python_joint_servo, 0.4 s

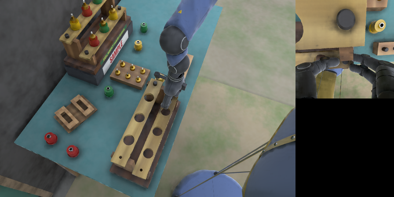R joints 87 24 -120 121 -67 -19 -100, 535 -78 104, 2 -5 -100, 24 -97 5, 26, tips 0 -25 159, 15 23 160, -15 24 160. Torso joints 890. Base. Camera 289 363 944, 33 -38 -86, -73 -68 2
arm.servo_j([1.523, 0.424, -2.095, 2.109, -1.167, -0.330, -1.747])
arm.gripper.move(0.026)
arm.move_thumb(0.000, -0.025, 0.159)
arm.move_index(0.015, 0.023, 0.160)
arm.move_middle(-0.015, 0.024, 0.160)
torso.move(0.890)
base.move(0.000, 0.000, 0.000)

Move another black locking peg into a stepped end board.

arm.servo_j([1.538, 0.426, -2.086, 2.125, -1.179, -0.317, -1.733])
arm.move_index(0.015, 0.024, 0.160)
